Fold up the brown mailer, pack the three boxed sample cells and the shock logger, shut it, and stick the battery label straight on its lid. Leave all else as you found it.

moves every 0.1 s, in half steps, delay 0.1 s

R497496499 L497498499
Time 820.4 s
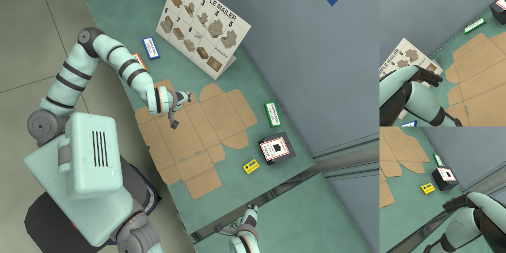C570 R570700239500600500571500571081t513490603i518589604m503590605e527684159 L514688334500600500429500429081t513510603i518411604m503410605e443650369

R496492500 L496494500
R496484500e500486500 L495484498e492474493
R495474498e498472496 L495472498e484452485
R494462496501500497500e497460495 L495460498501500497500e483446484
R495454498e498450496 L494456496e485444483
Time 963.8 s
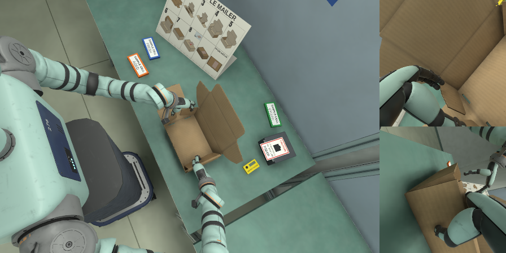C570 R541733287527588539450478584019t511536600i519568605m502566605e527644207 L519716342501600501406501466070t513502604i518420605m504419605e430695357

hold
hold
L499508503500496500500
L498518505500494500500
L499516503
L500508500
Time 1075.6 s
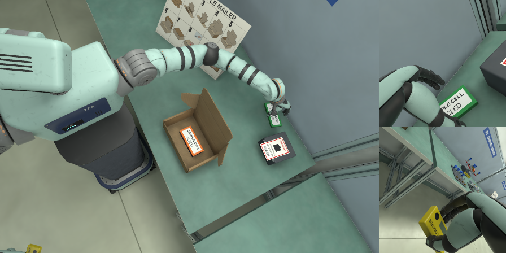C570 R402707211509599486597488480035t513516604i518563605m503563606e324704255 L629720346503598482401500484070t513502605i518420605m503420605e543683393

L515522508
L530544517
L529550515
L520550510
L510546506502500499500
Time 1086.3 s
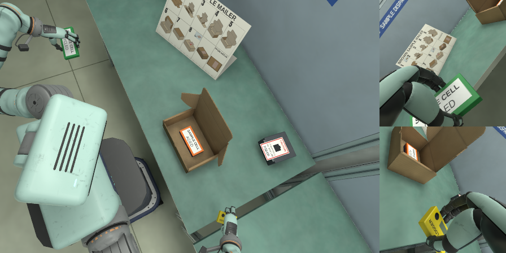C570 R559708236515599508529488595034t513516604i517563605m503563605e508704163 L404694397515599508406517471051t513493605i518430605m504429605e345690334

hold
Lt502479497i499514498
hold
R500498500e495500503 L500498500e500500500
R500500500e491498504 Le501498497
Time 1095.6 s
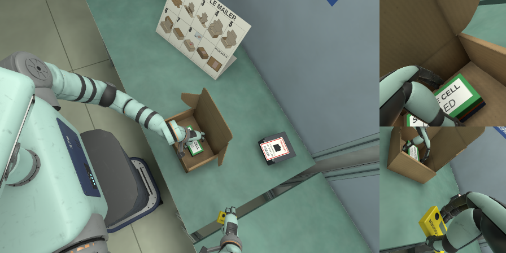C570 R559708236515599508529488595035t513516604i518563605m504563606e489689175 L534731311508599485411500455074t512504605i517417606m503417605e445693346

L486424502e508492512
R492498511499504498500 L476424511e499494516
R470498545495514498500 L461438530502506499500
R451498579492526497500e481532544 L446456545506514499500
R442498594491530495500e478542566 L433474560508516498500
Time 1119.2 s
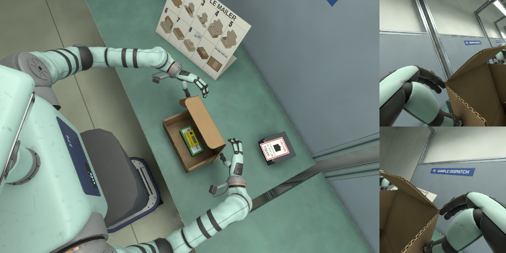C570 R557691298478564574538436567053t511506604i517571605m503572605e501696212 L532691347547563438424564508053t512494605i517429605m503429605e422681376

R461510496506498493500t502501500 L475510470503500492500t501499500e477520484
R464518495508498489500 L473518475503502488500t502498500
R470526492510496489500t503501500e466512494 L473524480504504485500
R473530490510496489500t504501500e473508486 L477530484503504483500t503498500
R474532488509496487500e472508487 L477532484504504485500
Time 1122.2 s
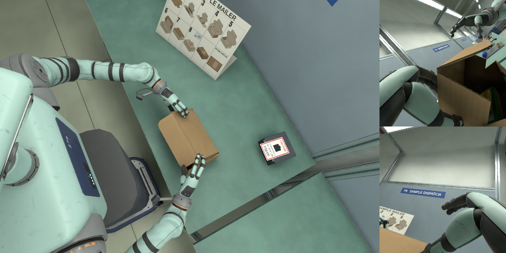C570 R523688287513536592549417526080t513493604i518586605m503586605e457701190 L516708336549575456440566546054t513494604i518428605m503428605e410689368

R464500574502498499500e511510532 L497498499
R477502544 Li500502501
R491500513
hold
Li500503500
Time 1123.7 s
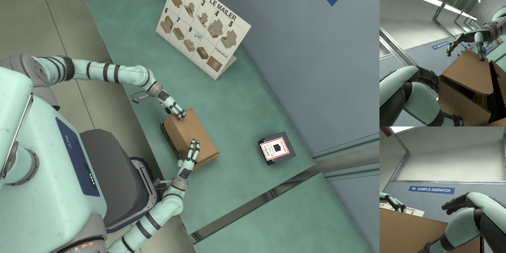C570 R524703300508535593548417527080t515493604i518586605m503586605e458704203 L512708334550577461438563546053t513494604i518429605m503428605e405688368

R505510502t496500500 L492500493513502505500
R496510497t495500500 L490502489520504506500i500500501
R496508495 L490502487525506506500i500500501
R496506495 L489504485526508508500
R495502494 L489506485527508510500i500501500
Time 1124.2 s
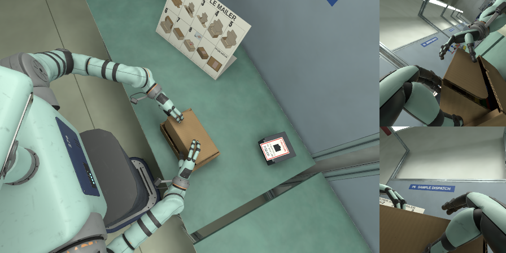C570 R524706299509536593548417527081t512491604i518586605m503586605e458704204 L510709332545585473437552558054t513494604i517427605m503428605e406685373

R492498488t498503501 L489508485527506510500
R483492464t498504501 L493504490520504506500
R476486436t499504501 L496502491513504505500
R490478414t501501500 L495502489514504507500i502502500
R511472402t502499500 L494504487519504508500
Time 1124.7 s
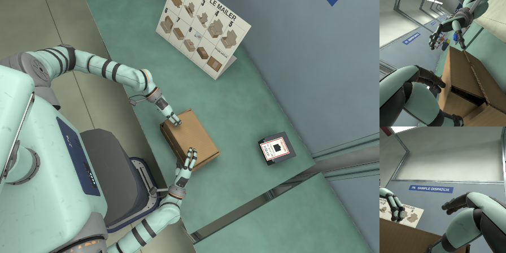C570 R521705289509536593548417528079t510494604i518586605m503586605e452702199 L508711330538592488437536569054t513494604i517427605m503428605e409682376

R523470399t502499500 L493508486527506511500
R524470405 L495510485531506514500
R515480442t501500500 L498512486532508516500
R504492480 L498512487532510516500
L498514487532510516500
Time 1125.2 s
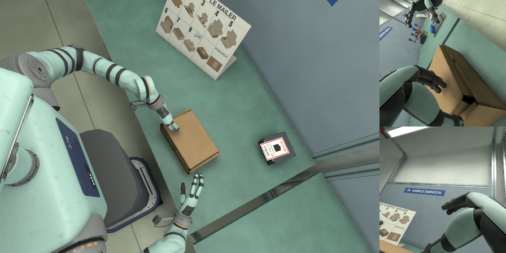C570 R525698268508536593548417528080t512493604i518586605m503586605e452697183 L507715327527596511438508578054t513494604i518428605m503428605e417682376

L497514488530508517500
L498514490519504511500
L497514495509502505500
Li500499501
hold
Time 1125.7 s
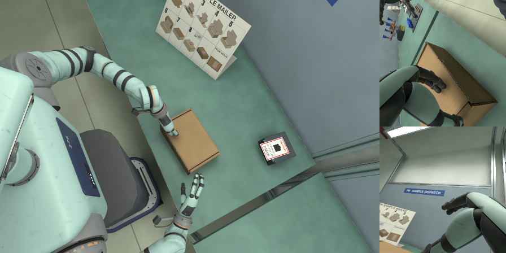C570 R525698268509535593548417527080t512493604i518586605m503586605e451697183 L506718325519595527442488581053t513494604i517430605m503428605e427681375

Li502497501
Li503496500
L501508502
Li503496500
L498502501i503495500
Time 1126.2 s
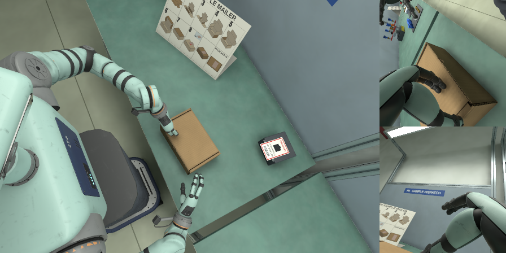C570 R525698268509535593548417527080t512493604i518586605m503586605e451697183 L506718326519595526442489581053t513494604i517430605m503428605e427681375

L497494504
L493482512i503495500
L485470529
L477460544i499501500
L468454555i498503500e462460538
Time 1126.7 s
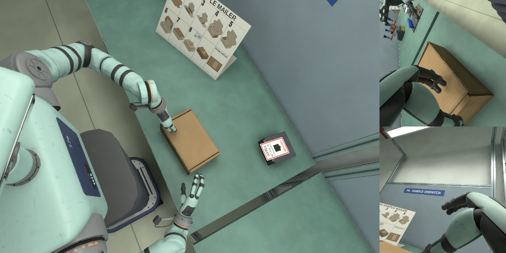C570 R526699268509535593548417527080t512493604i518586605m503586605e451697183 L504714330518595527442488581055t513494604i520425605m503428605e426678378

L473462546
L486482522
hold
hold
hold
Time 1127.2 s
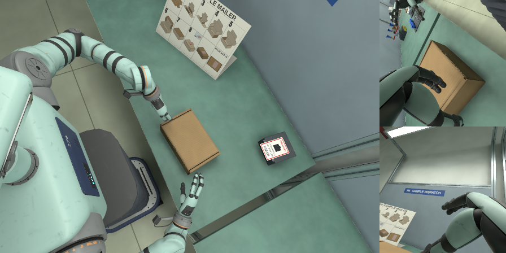C570 R525698268509535593548417527080t512493604i518586605m503586605e451697183 L499708338518595527442488581054t513494604i518427605m503428605e419672384

hold
L500496500
L502494504497498499500e498506496
L507490510494492496500e488518488
L511482524488484494500e476532478
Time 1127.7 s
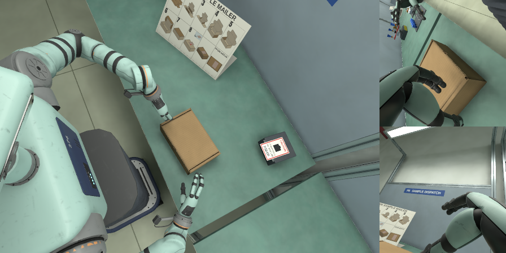C570 R525699268509535593548417527080t512493604i518586605m503586605e451697183 L500707339518595525440491580054t513494604i518427605m503428605e418673383

L512478543483474492500e462544467
L503482567479466492500e449554453
L487488590479460492500e439556445
L467500604480454494500e432552439
L448510609481454498500e431544438
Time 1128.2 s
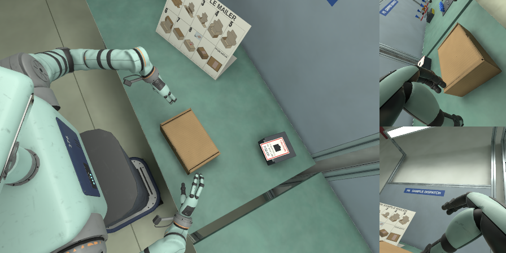C570 R525699268509535593548417527080t512493604i518586605m503586605e451697183 L500704355519597513420507560054t513494604i518427605m503428605e408684374

L435516601487458500500e437534441
L438518580492464502500e451522452
L455512550495476503500e469512468
L478504524e486506484
Le496502495
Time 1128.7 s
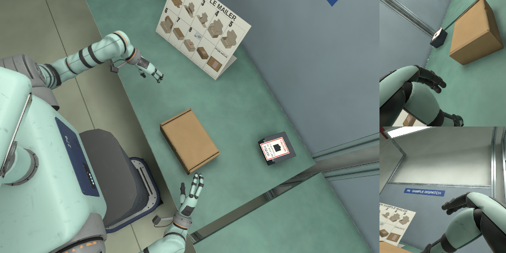C570 R525698268509535593548417527080t512493604i518586605m503586605e451697183 L485707376516598507406513531054t513494604i518427605m503428605e393692360

hold
hold
hold
R500496500496496497500 L499498498
R499496503489486490500e522502496
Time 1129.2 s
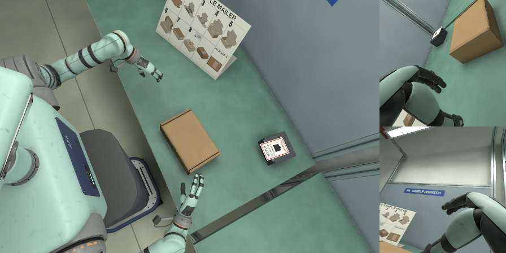C570 R525698268508536593547416529080t512493604i518586605m503586605e452697182 L485708376516598508406513531054t513494604i518427605m503428605e393692360

R498502505472472482500e542504496
R505516497449462477500e568502485
R529532477426464475500e590496480
R561542451407478477500e599488480
R594534422402500480500e601482483
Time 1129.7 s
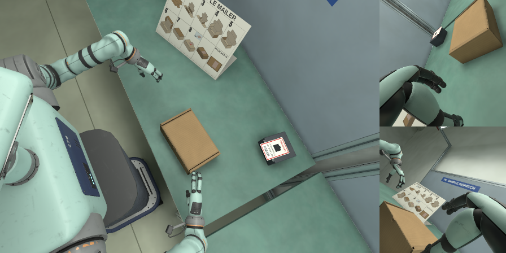C570 R529705265496573568518434573080t513493604i518586605m503586605e466697180 L485708376516598508406512531054t513494604i518427605m503428605e393692360

R610514406409520481500e589478487
R601492410428532483500e570478489
R569482436456528486500e543484493
R530486470481514492500e519494498
hold
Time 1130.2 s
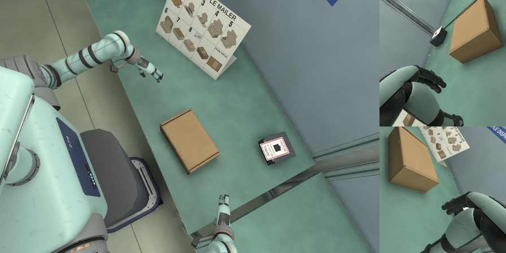C570 R554708243515598510529487595080t513493604i518586605m503586605e487692178 L485708376516598508406512531054t513494604i518427605m503428605e393692360

hold
hold
hold
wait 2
R497498499500502500500
hold
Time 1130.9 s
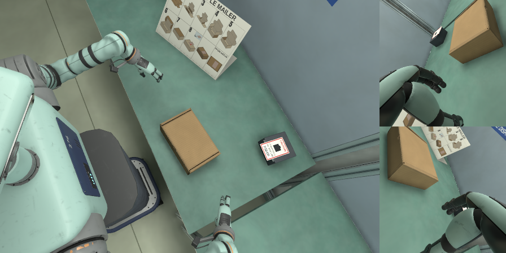C570 R554708243516598508530487595080t513493604i518586605m503586605e487692178 L485708376516598508406512531054t513494604i518427605m503428605e393692360

hold
hold
B500505506
B499513517
L496498506500498500500 B499518524
L494500510 B499515520
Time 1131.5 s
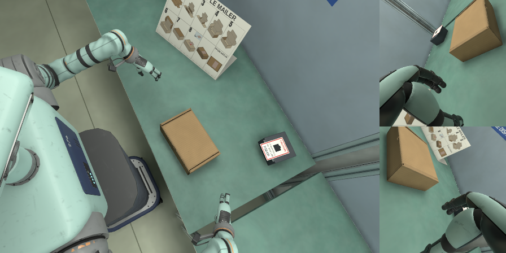C570 R554708247515598509528487595080t513493604i518586605m503586605e488692181 L482707378515598509405512529054t513494604i518427605m503428605e390692361

hold
hold
R507502486
hold
hold
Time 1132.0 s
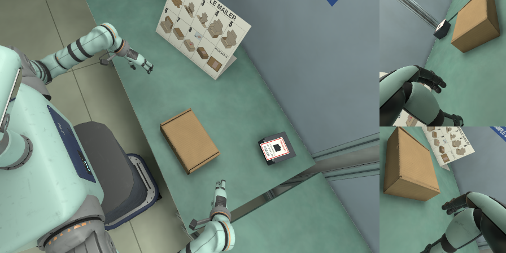C570 R552708255515598509524487596080t513493604i518586605m503586605e489692186 L475707384515598509404512525054t513494604i518427605m503428605e384692362

hold
hold
hold
hold
hold
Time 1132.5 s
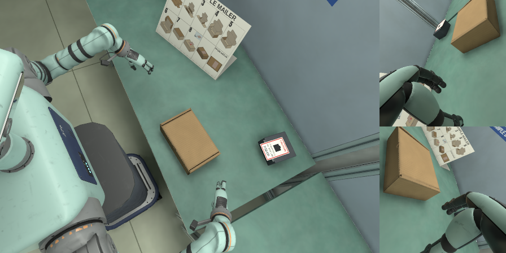C570 R551707256515598509524487596080t513493604i518586605m503586605e489692186 L475708385515598509404512525054t513494604i518427605m503428605e384692362

R533492522508510498500t500506500i500497500m500495500
R562486552514522496500t500511500i500491500m500489500
R572486563514524496500t500512500i500490500m500488500e537520573
R573484565515524495500t500511500i500490499m500488500e533516579
R573484565517526494500t500512500i500490500m500488500e532512578
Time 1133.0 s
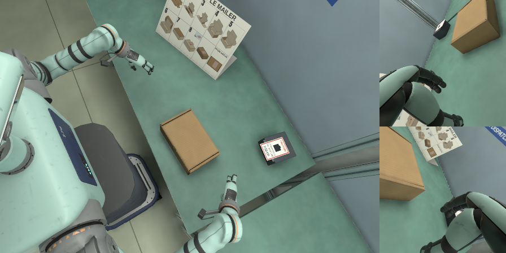C570 R562706264518597515535480591061t513503605i518577606m503576605e495695196 L475708384515598509404512525054t513494604i518427605m503428605e384692362

R572484563515526495500t500513500i500489500m500488500e530506577
R571484561515526495500t500511500i500488500m500489500e530502577
R571482561517526494500t500503500i500495500m500495500e528496578
R571484561517526494500t500503500i500495500m500497500
R571484561517526494500t501506498i500495499m500498499
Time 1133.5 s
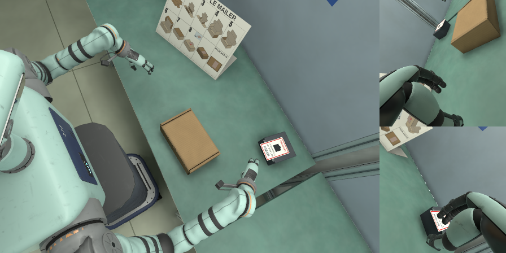C570 R583703283525594524555466576030t513518605i518562606m503560605e503695217 L475708384515598509404512525054t513494604i518427605m503428605e384692362

R571484561514526493500t500501500i500497500m500499500
R565484558514524493500t500506499i500495499m500497500e534474553
R539488537509516496500t501513497i500491498m500495499e525480524
Rt500498500i500501500m501500500
R499496498
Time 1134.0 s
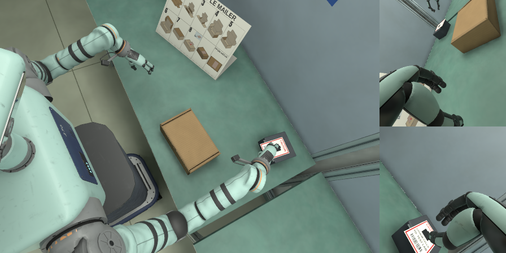C570 R600700299534589529568455559013t513528603i518552604m503556604e512690232 L475708385515599509404512525054t513494604i518427605m503428605e384692362

Rt499492502m500503501
hold
hold
hold
R501496497
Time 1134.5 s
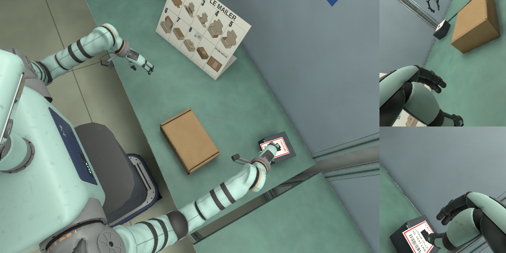C570 R600699298534589529568455558026t513520605i518558605m503558605e511690232 L475708384515598509404512525054t513494604i518427605m503428605e384692362

hold
hold
hold
R496522497510500489500
R495546498520500477500
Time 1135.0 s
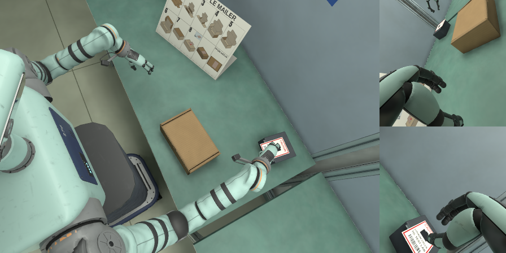C570 R600701298537587532566451557026t513520605i518558605m503559605e510691231 L475708384515598509404512525054t513494604i518427605m503428605e384692362

R493554494524500471500
R493554494524500471500
R494556496525500473500
R496558497523500474500
R507556497518500478500
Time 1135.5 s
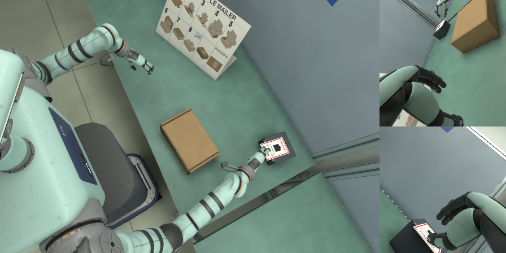C570 R599715299555568548552427545026t513520605i518558605m503559605e507693223 L475708384515598509404512525054t513494604i518427605m503428605e384692362

R522546499516500482500
R533524504
R538506511
R539500512
R536496512500500500500
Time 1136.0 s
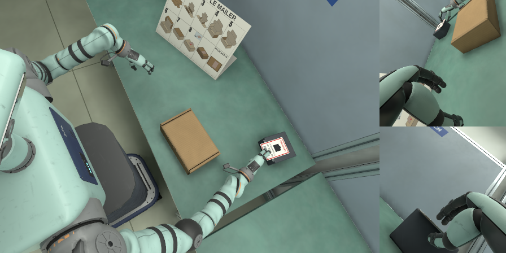C570 R608724300562557554543418538026t513520605i518558605m503559605e520683227 L476708384515599509404512525054t513494604i518427605m503428605e384692362

R523494507
hold
hold
hold
hold
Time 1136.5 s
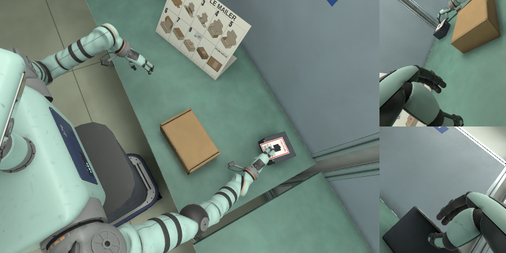C570 R612723302562557554543418538026t513520605i518558605m503559605e524677237 L475708384515598509404512525054t513494604i518427605m503428605e384692362

hold
hold
R496496500
hold
hold
hold
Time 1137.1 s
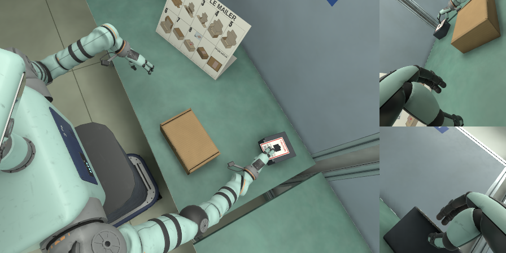C570 R612723302562558553544418538026t513520605i518558605m503559605e524678237 L475708384515599509404512525054t513494604i518427605m503428605e384692362

Rt500507500i500496500m500495500
hold
Rt500506500i500496500m500495500
Rt500506500i500496500m500495500
Rt500505500i500496500m500495500
Rt500505500i500495500m500495500
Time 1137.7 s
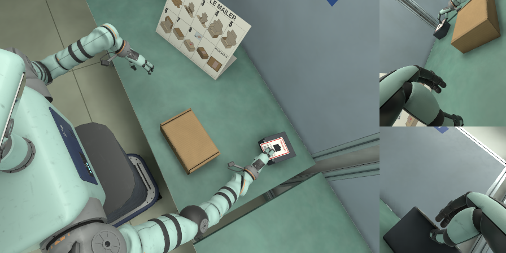C570 R612723302562557554543418538013t513528605i518553605m503553605e524677237 L475708384515598509404512525054t513494604i518427605m503428605e384692362

Rt500506500i500495500m500494500
Rt500506500i500495500m500494500
Rt500501499i500495500m500499499
Rt501507497i500496498m500496497
Rt501508497i500496498
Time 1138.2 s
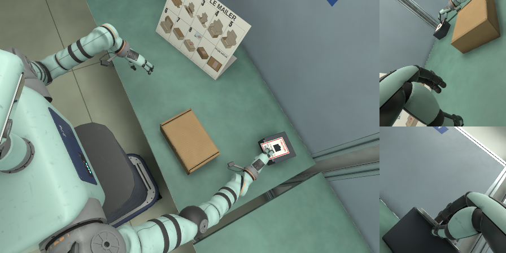C570 R612723302562557554543418538003t512533605i518548606m503548607e524677237 L475708384515598509404512525054t513494604i518427605m503428605e384692362

hold
Rt501505498i499496498
Rt501505498i499494497m501495498
Rt501506498i499493497
Rt501507498
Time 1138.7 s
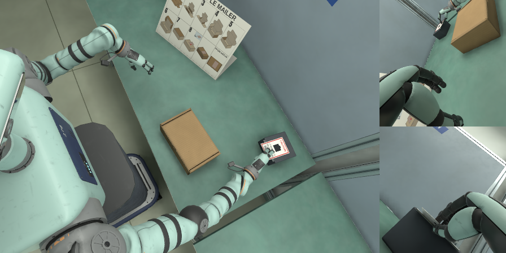C570 R612723302562557554543418537000t513536604i517548605m503548605e524677237 L475708384515598509404512525054t513494604i518427605m503428605e384692362

Rt501508497i500493498m500494498
R489496496t501509497i500492498
R479490492t501510496i500491497m500493497
R465484488t502510496i500490496
R461480483t501512495i499490496
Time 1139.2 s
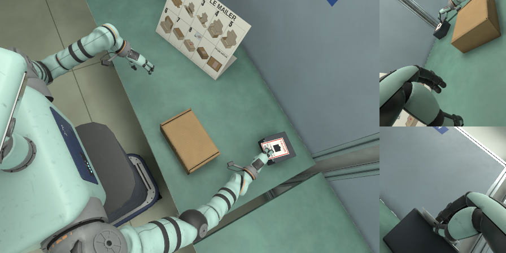C570 R610722302562558553544418538000t513537604i518547605m503546605e521682227 L476708385515599509404512525054t513494604i518427605m503428605e384692362

R462476485
R463474487
R459470488
R456462487t501512495
R451456486
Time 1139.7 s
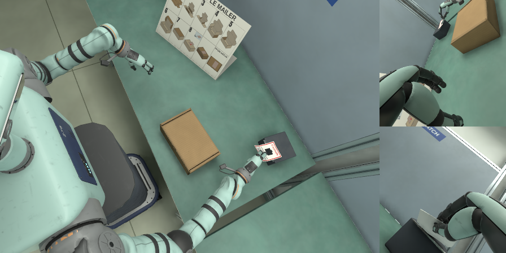C570 R599715298562558553544419538000t513537603i517546604m503545604e509691216 L475708384515599509404512525054t513494604i518427605m503428605e384692362

R443454487
R434456487505500496500
R424462489510502489500
R416466495513502485500
R411470498513502485500
